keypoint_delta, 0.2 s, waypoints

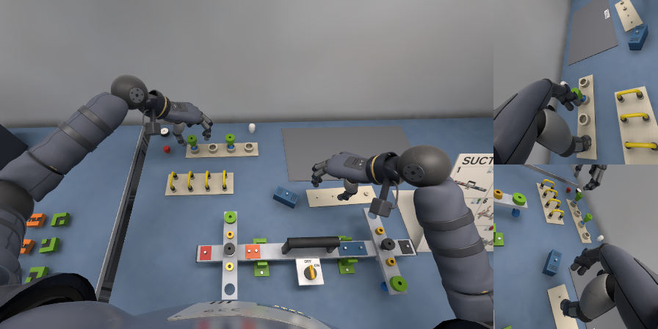R 209 529 271, 0 100 0, -76 0 65, 50, tips 15 15 124, 24 79 125, 6 79 125, -10 40 66, -21 39 59. L -153 537 441, 1 100 0, -90 1 -43, 50, tips 15 -14 124, 24 -79 126, 6 -79 125, -10 -41 66, -22 -39 59. Base. Head 6 57. Camera 690, 0 84 55, 100 0 0

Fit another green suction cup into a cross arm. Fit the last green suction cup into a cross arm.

R456501546497501499503500506t500500500i500500500m500500500r500500499l500500500 L477520545504500499491501506t500500500i500500500m500500500l500501500 B500500500 E500500
